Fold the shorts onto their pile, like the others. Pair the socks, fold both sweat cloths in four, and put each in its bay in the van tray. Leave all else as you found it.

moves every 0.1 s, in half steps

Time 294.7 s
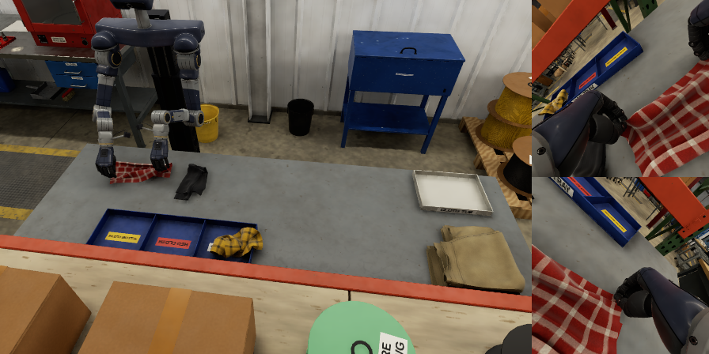C545 R312785549500600498499498400000t514553621i521557625m503551624r487550622l473552609e275761640 L369779552500600499510501600000t517454621i521442626m504446624r488450621l472448609e397769640

R498492506r500501500l500501500
R499494504
hold
hold
hold
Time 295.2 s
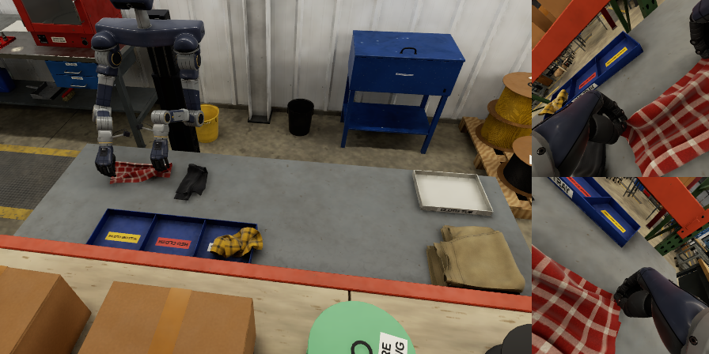C545 R312785550500600498499498400000t514553621i521557625m503551624r487551622l473553609e275761640 L369779552500600499510501600000t517454621i521442626m504446624r488450621l472448609e397769640

R502500499506498502500t506525484i499480491m501493496r500501500l499501500
R504502495510496501500t503510494i499488495m501498498r500503500l499503500
R504504495515494500500t501484502i500504499m500509500r500511500l499512500
R504506495515494500500t501474504i501510500m500516502r500516500l500514500
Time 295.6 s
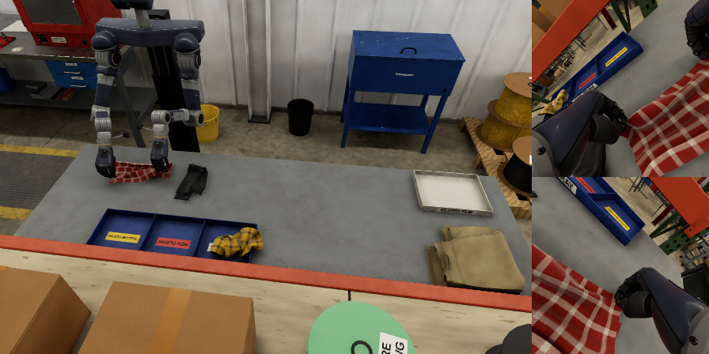C545 R313785549500600506502506400000t515550621i520558625m504553623r487554621l472557609e275759636 L369779552500600499510501600000t517454621i521442626m504446624r488450621l472448609e397769640

R503506497511494499500t500476504m500515502r500512500l500512500
R502506499508496500500r500507500l501507500
R502506501506496500500
R502508501506496500500
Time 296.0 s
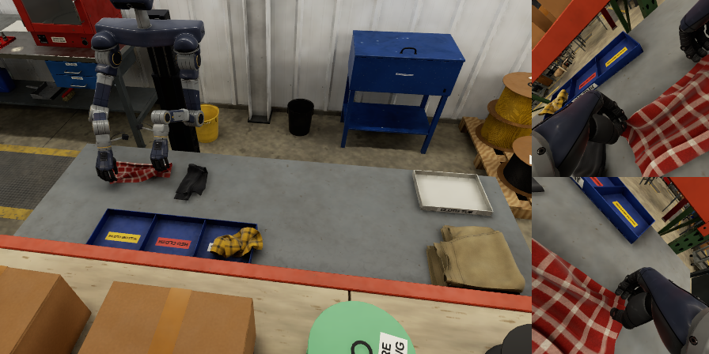C545 R313787548499599513506513401026t515527625i521567625m504567625r487567622l473570609e275757633 L369779552500600499510501600000t517454621i521442626m504446624r488450621l472448609e397769640

R500508500r500501500
R500508500502500501500
R501506502
R501502502
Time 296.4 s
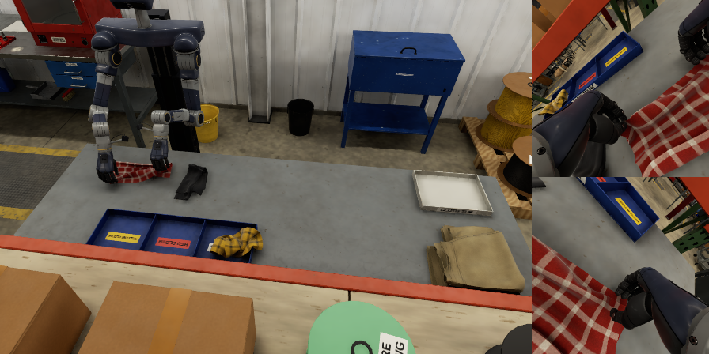C545 R313789548499599516506516401026t515526625i521567625m504568625r487568622l473570609e275756632 L369779552500600499510501600000t517454621i521442626m504446624r488450621l472448609e397769640

hold
R499500502
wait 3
R499502502
R499506502
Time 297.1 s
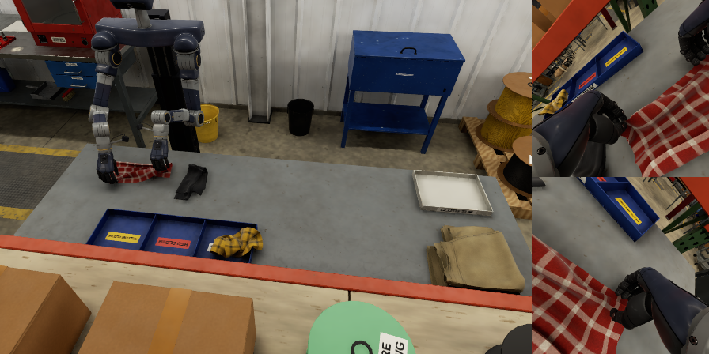C545 R313789548499599515506515401026t515526625i521567625m504568625r487568622l473570609e275756632 L369779552500600499510501600000t517454621i521442626m504446624r488450621l472448609e397769640

R501508502
R501508502
R501506504
R501506504
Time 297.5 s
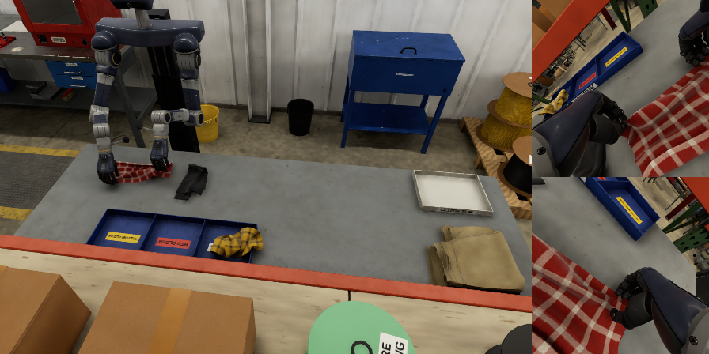C545 R313791548499599515506515401026t515526625i521567625m504567625r487568622l473570609e276757633 L369778552500600499510501600000t517454621i521442626m504446624r488450621l472448609e397769640

hold
hold
R499504498
R498504491
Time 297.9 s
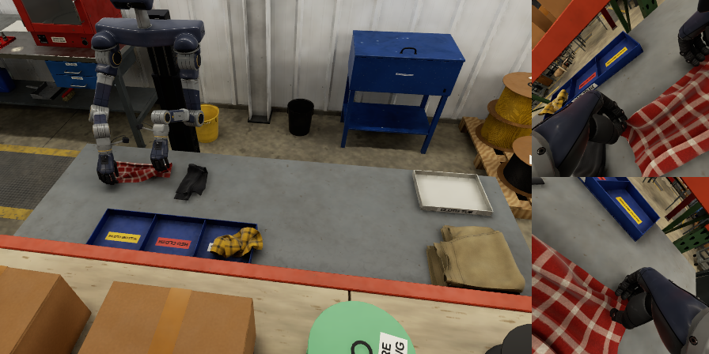C545 R313791547499599515506515401025t515526625i521565625m504566625r487568622l473570609e276757632 L369779552500600499510501600000t517454621i521442626m504446624r488450621l472448609e397769640

R499504489i500503501
R499504489m500502501
R500504487
R500506487i500504502
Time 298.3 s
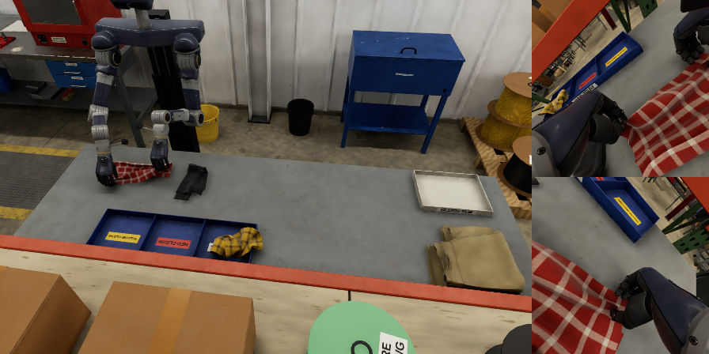C545 R313791544499599515506515401025t515526625i521565625m504566625r487568622l473570609e276755630 L369779552500600499510501600000t517454621i521442626m504446624r488450621l472448609e397769640

R499506489i500505502m500503501
R499506489
R500506487i500507501
R500506487
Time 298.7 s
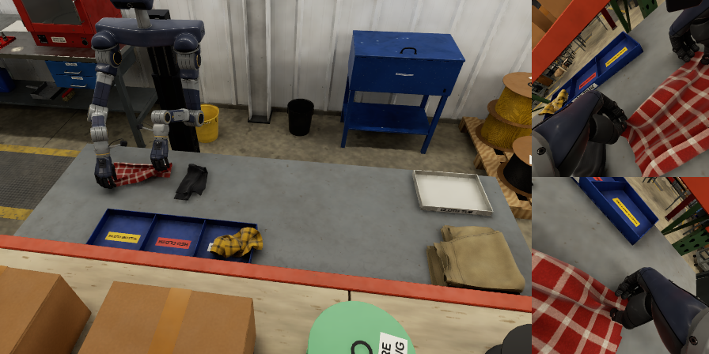C545 R313791541499599515506515401025t515526625i521565625m504567625r487568622l473570609e277753628 L369779552500600499510501600000t517454621i521442626m504446624r488450621l472448609e397769640

R499506489i501507501
R496506491500500500500i501507501
R497508497490500499500
R499508504481500501500
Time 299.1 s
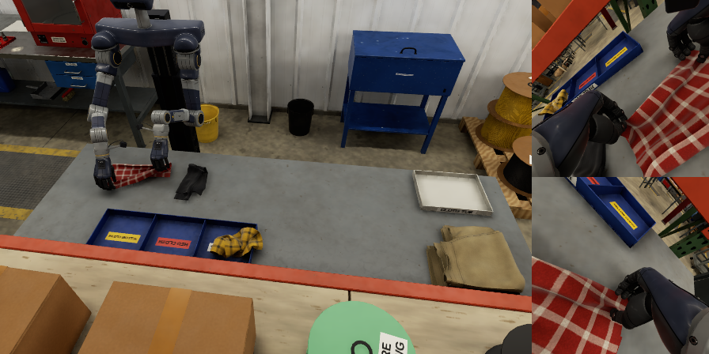C545 R313791539500600509507509401027t515526625i521568625m504568625r487568622l473570609e277753628 L369779552500600499510501600000t517454621i521442626m504446624r488450621l472448609e397769640

R500508508477500500500
R498506506477500500500
R499504504485500500500
Ri500501500
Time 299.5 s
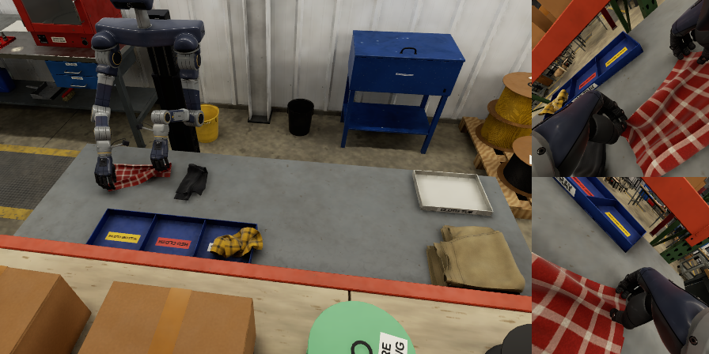C545 R313791539500600496507496400030t515526625i522572626m504569626r487568622l473570609e276759635 L369778552500600499510501600000t517454621i521442626m504446624r488450621l472448609e397769639

Ri499496499m500499500
Ri499495499
hold
Ri500498500
hold
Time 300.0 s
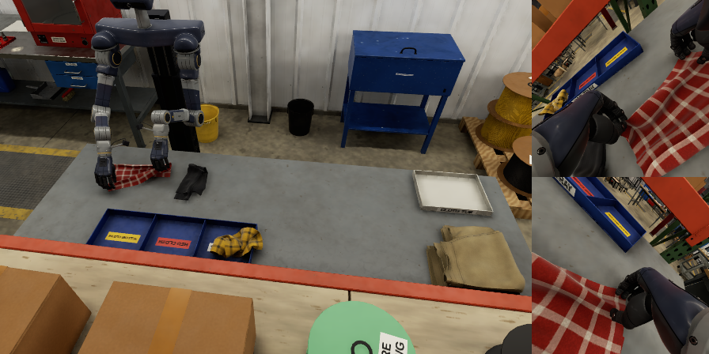C545 R313791539500600496507496400027t515526624i521567626m504568626r487568622l473570609e276759635 L369779552500600499510501600000t517454621i521442626m504446624r488450621l472448609e397769639

hold
R499502502
R499498502501498498500
R499494502501496498500
R500490500500494500500
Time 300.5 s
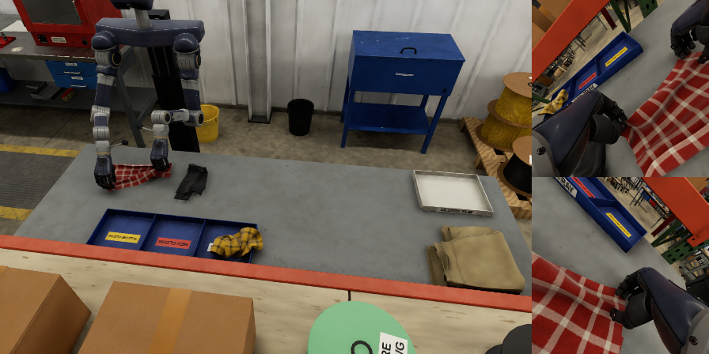C545 R313791539501600496509496400026t515526625i521567626m504568626r487568622l473570609e276758635 L369779552500600499510501600000t517454621i521442626m504446624r488450621l472448609e397769640

R501490498500490500500
R501494498500488500500
R502496494502486501500
R505498491502482501500
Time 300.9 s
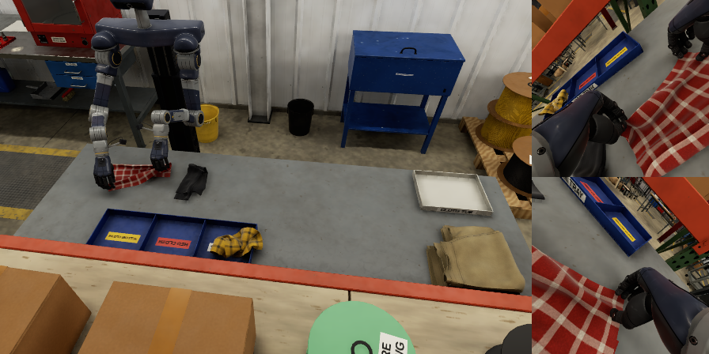C545 R313790537500600498519497402026t515526625i521567626m504568626r487568622l473570609e275757633 L369778552500600499510501600000t517454621i521442626m504446624r488450621l472448609e397769640

R505498491502482501500
R504498495500486500500
R502502499500490500500
R500504500500494500500
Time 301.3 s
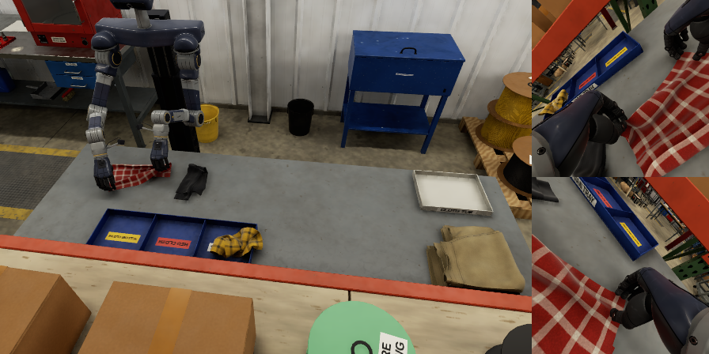C545 R314790536500600498529498404026t515526625i521567626m504568626r487568622l473570609e274755631 L369779552500600499510501600000t517454621i521442626m504446624r488450621l472448609e397769640

R499504502
hold
hold
R501500502
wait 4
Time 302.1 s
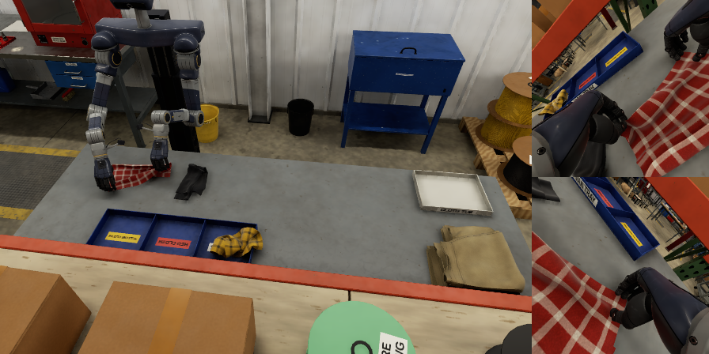C545 R314791536501600498529498404026t515526625i521567626m504568626r487568622l473570609e274755631 L369779552500600499510501600000t517454621i521442626m504446624r488450621l472448609e397769640

R499502502
R499506502
R499508502
R501510502
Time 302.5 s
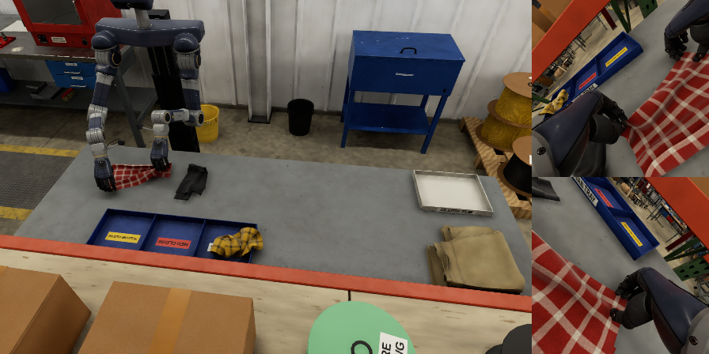C545 R314791536501600498529498404026t515526624i521567626m504568626r487568622l473570609e274755632 L369778552500600499510501600000t517454621i521442626m504446624r488450621l472448609e397769640

Rm500499500
R499510502i500499500r500497500l500497500
Rt501506499i500497499m500498499r500493500l500493500
Rt501511498i500494499m500497499
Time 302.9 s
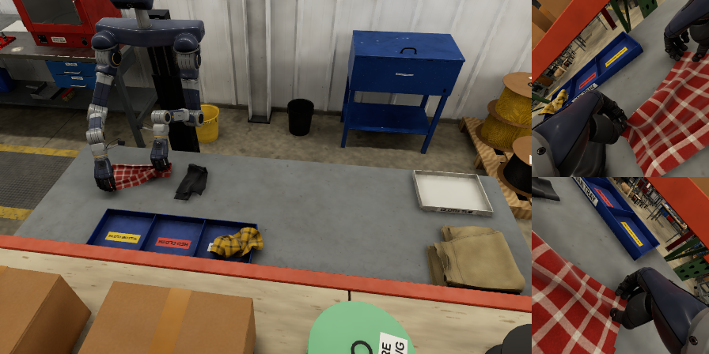C545 R314791536500600498529498404023t515528624i521565625m504566625r487564622l473565609e274755631 L369779552500600499510501600000t517454621i521442626m504446624r488450621l472448609e397769640

R499508502t501514496i500493498m500496498
Rt501512497i500494499
Rt501509497i500495498m500497499r500499500l500499500
Ri500496499r500499500
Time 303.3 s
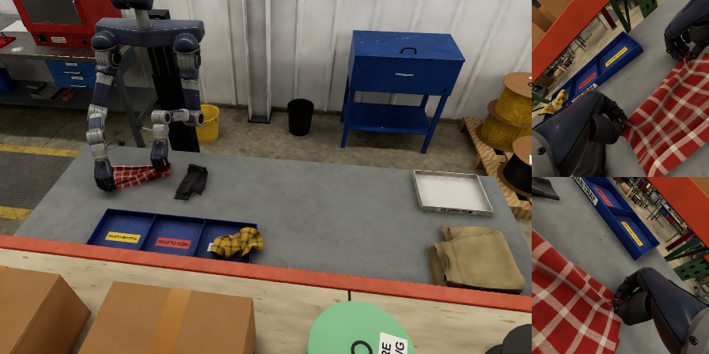C545 R314792536501600498529498404003t516542621i521558623m504562623r487561622l473563609e274755631 L369779552500600499510501600000t517454621i521442626m504446624r488450621l472448609e397769639

R500506506t500502500i500498500m500498501r500498500l500498500
Rt500500501i500499501
R501506504t500498501i500500501r500498500l500498500
R501508502t500497502r500497500l500498500
Rt499496502i500501501l500498500
R501510504t499496502i500502501
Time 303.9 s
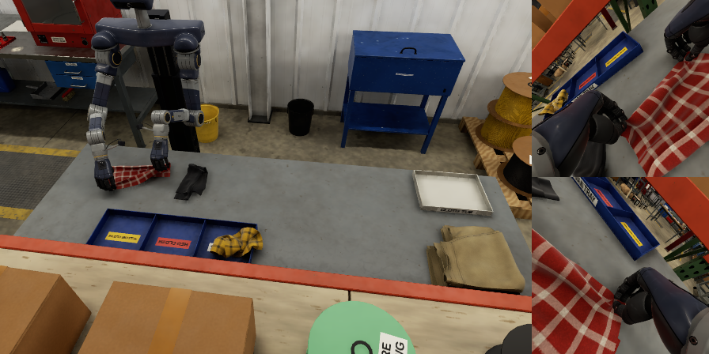C545 R314792536501600497529497404004t516540622i521557624m504560624r487557622l473559609e274755632 L369778552500600499510501600000t517454621i521442626m504446624r488450621l472448609e397769640

Rt499495501m500501501r500501500l499500500
R499510504t499493502i500503501m500500501r500504500l500504500
R499508504t499493502i501504501
Rt499495502i501502501m500499501r500501500l500501500
Rt500500501m500501500r500496500l500496500
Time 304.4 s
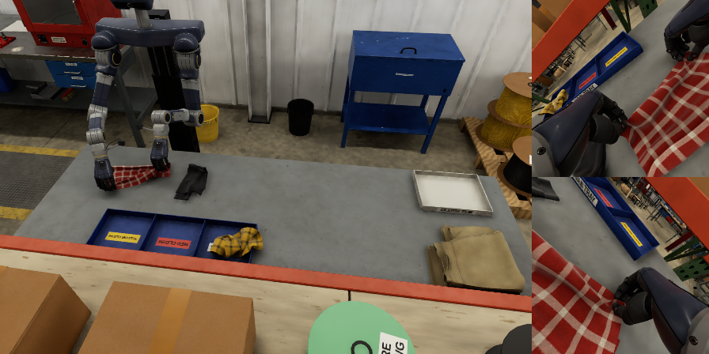C545 R314792535501600498529497404006t515538623i521559625m504559625r487560622l473562609e274755631 L369779552500600499510501600000t517454621i521442626m504446624r488450621l472448609e397769640

Rt501507498i500496499m500499499l500495500
Rt501514495i499493498m500497499r500496500l500496500
Rt501511496
hold
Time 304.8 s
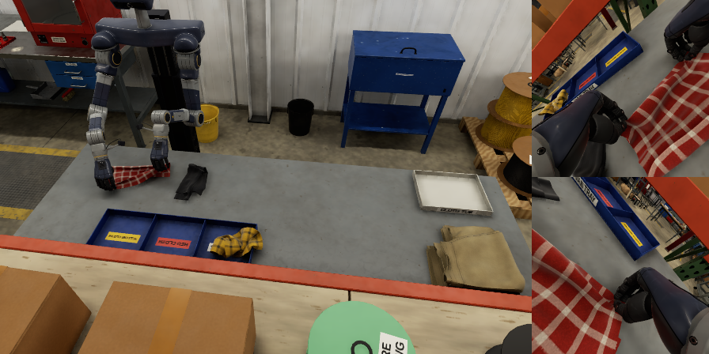C545 R314792536501600498529497404000t515543622i521556624m504557624r487555622l472557609e274755632 L369779552500600499510501600000t517454621i521442626m504446624r488450621l472448609e397769639

Rt501507498r500499500l500499500
Rt501505498i500496499
Rt501503499i500497499r500499500
Rt501501500i500498500m500500501l500499500
Rt501500500m500501501
hold
Rt501506498i500496499m500499500r500499500
Rt501511496i500493498m500498499
hold
Rt501511496m500498499l500499500
Rm500498499
Ri499493497r500499500
Rt501511496
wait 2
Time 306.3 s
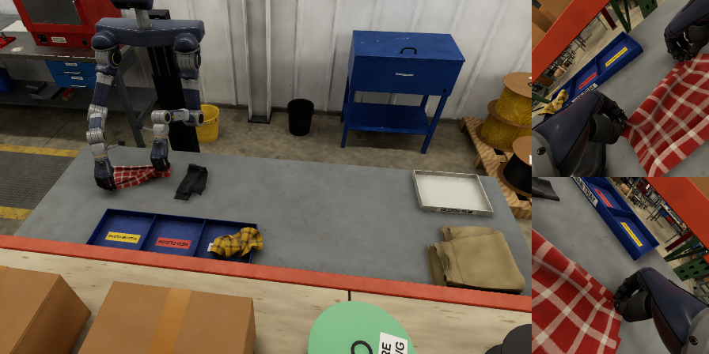C545 R314792536501600497529497404000t515544622i521556625m504556624r487552622l472555609e274755632 L369778552500600499510501600000t517454621i521442626m504446624r488450621l472448609e397769640

R501504504
R500500506
R500496506502502501500
R498490506502504501500
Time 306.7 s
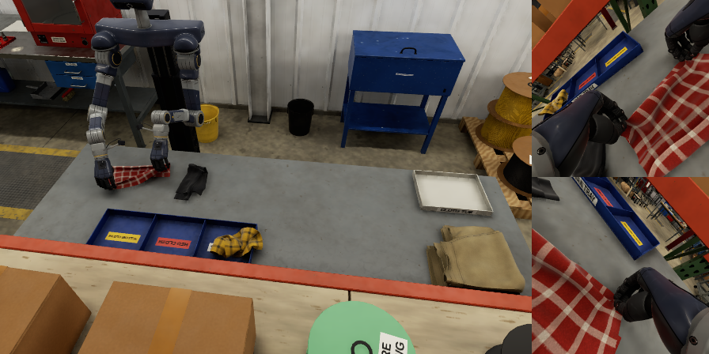C545 R314791536501600499528499404000t515544622i521557625m504556624r487552622l472555609e274756632 L369779552500600499510501600000t517454621i521442626m504446624r488450621l472448609e397769639

R498484506502504501500
R500482508500506500500
R499484510500506500500
R497486510500506500500
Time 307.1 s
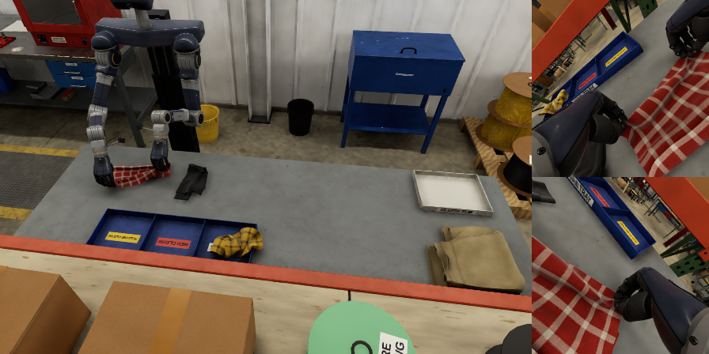C545 R313788538500600499524499403000t515544622i521557625m504556624r487552622l472555609e274756632 L369778552500600499510501600000t517454621i521442626m504446624r488450621l472448609e397769640

R497486510500506500500
R497488512500506500500
R497488512500506500500
R499488512500508500500
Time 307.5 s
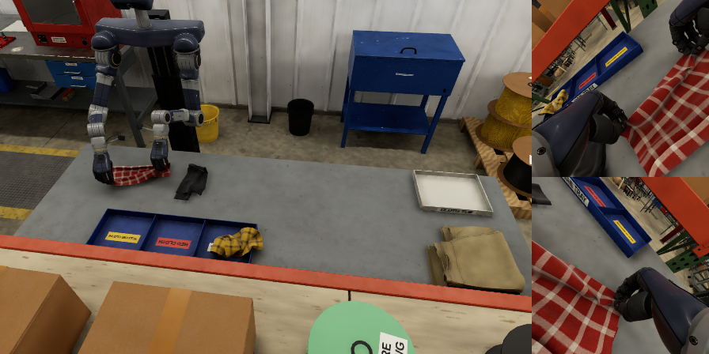C545 R312785540501600499519499402000t515544622i521557625m504556624r487552622l472555609e274757633 L369779552500600499510501600000t517454621i521442626m504446624r488450621l472448609e397769640

R499488510500506500500
R499490510502506501500
R500492508
R500494506500504500500
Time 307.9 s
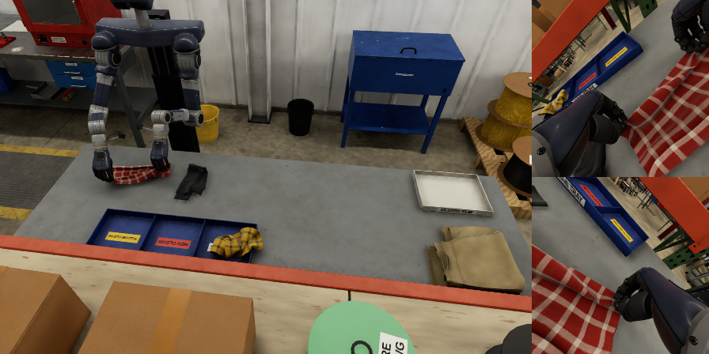C545 R312783541500600500515500401000t515544622i521557625m504556624r487552622l472555609e274757634 L369779552500600499510501600000t517454621i521442626m504446624r488450621l472448609e397769640

hold
hold
hold
R500492508498500501500 L501494504
R498482514498502501500 L500486506498500501500
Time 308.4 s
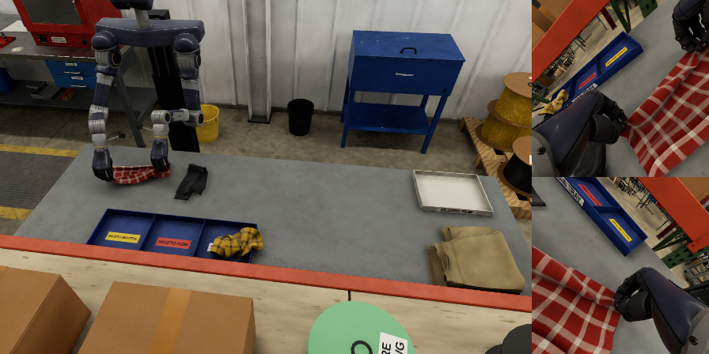C545 R312783542500600499514499401000t515544622i521557625m504556624r487552622l472555609e274757634 L369778552500600500510500600000t517454621i521442626m504446624r488450621l472448609e397769640

R498476520498506499500 L500480508496498501500
R499472525496506499500 L500478513496498501500
R499470527496506501500 L502476515496498501500
R500470529496506501500 L502476515496498501500
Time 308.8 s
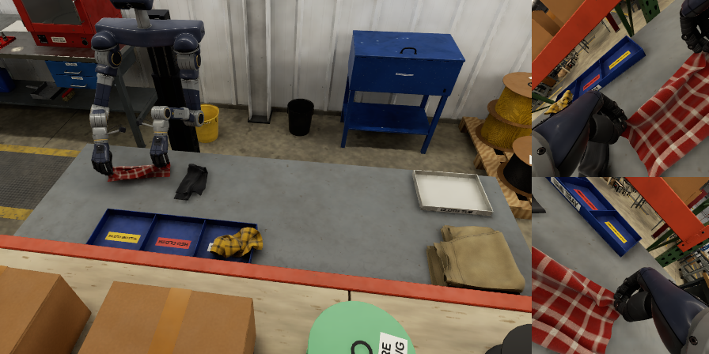C545 R312777547500600496510496401000t515544622i521557625m504556624r487552622l472555609e274759637 L369774554499600496508504600000t517454621i521442626m504446624r488450621l472448609e397769640

R500472529496506499500 L502478513
R500474529496506499500 L502478513496498499500
R500476529498504501500 L500478515496498501500
R500478529498504501500 L499482518496498501500
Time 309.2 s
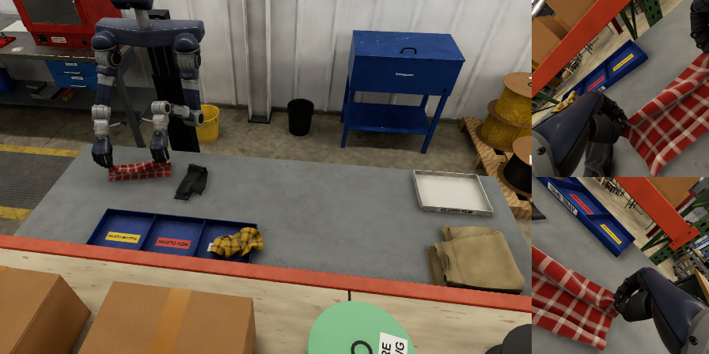C545 R312771553500600493506493400000t515544622i521557625m504556624r487552622l472555609e275761640 L369769557499600493507507600000t517454621i521442626m504446624r488450621l472448609e397769641

R499478531496504499500 L501482519496498501500
R499478531496504499500 L503482520496498501500
R501478534498504501500 L502484521496496499500
R502478536498504501500e497504512 L502484523
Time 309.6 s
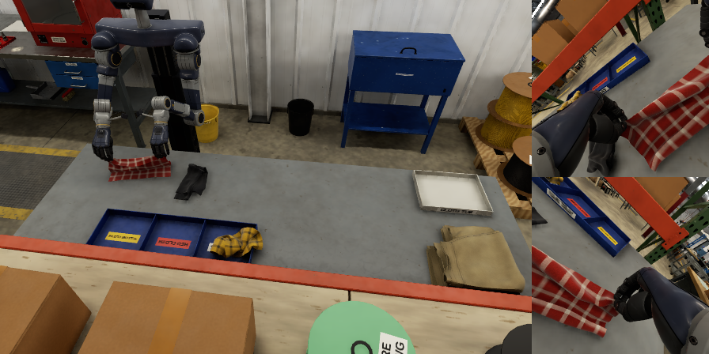C545 R311766559500600490502490401000t515544622i521557625m504556624r487552622l472555609e275763644 L369765561499599490505510599000t517454621i521442626m504446624r488450621l472448609e397770643

R502480536496504501500e498506514 L502482523498498501500
R500482535496504499500 L503484526496498501500
R501484534498502499500 L503486526496498499500
R500486527498502501500 L502488523498498499500
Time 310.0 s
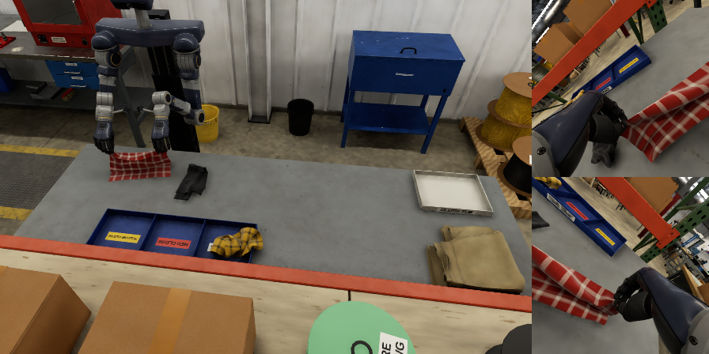C545 R312762567500599487500487401000t515544622i521557625m504556624r487552622l472555609e276765648 L370762566499599487503513599000t517454621i521442626m504446624r488450621l472448609e397770646

R500490521 L501492517498498499500
R500492515 L501496511498498499500
L500498506
L501498502
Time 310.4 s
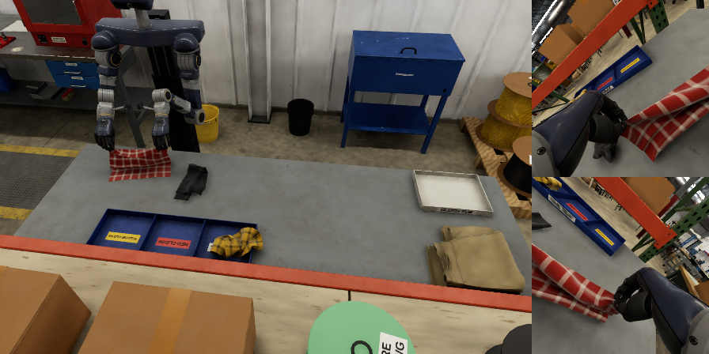C545 R311761570499599486499486401000t515544622i521557625m504556624r487552622l472555609e276765649 L370761569500599486502514599000t517454621i521442626m504446624r488450621l472448609e397771647

hold
hold
hold
hold
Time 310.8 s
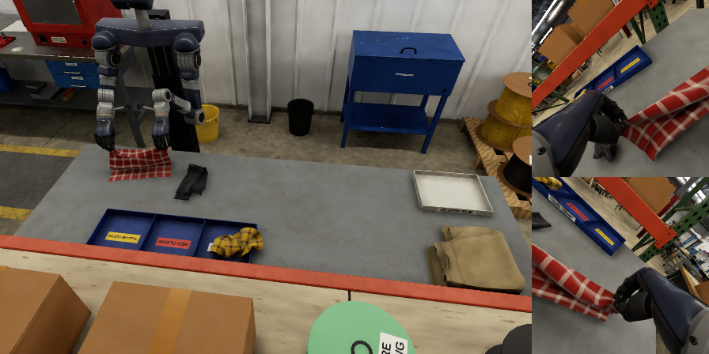C545 R311761570499599487499487401000t515544622i521557625m504556624r487552622l472555609e276765649 L370761569500599486502514599000t517454621i521442626m504446624r488450621l472448609e397771647

hold
hold
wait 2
R500500508498500499500 L499498510498498501500
R496500515496500499500 L499498518
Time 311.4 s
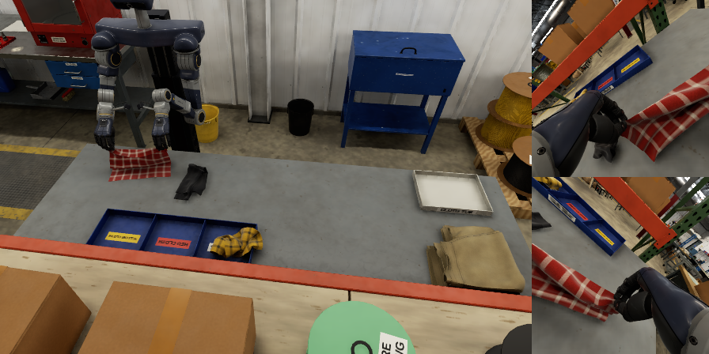C545 R311761570499599486499486401000t515544622i521557625m504556624r487552622l472555609e276766649 L370761569500599486501514599000t517454621i521442626m504446624r488450621l472448609e397771648

R494500521494498500500 L497500526496498501500
R493502523494496500500 L494502529494496500500
R493502523494496498500 L493502531494496500500
R494502521494496498500 L495506530496496499500
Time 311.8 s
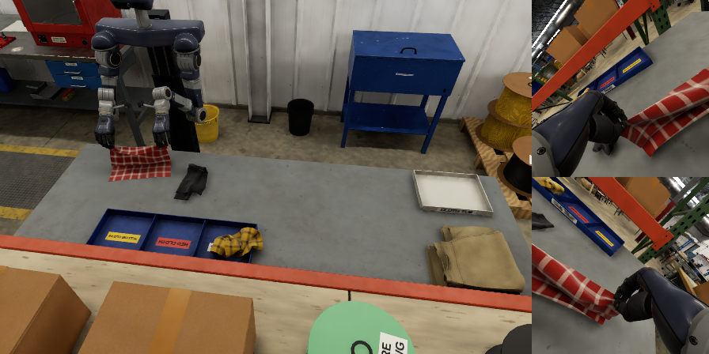C545 R310761575501598482501482402000t515544622i521557625m504556624r487552622l472555609e279769658 L369761575500598482499518598000t517454621i521442626m504446624r488450621l472448609e398772654

R494504521494496500500 L496506528496496499500
R494504521494498500500 L498506529494496500500
R495504524494498500500 L498506529494498500500
R495504524494498500500 L498506529494498500500
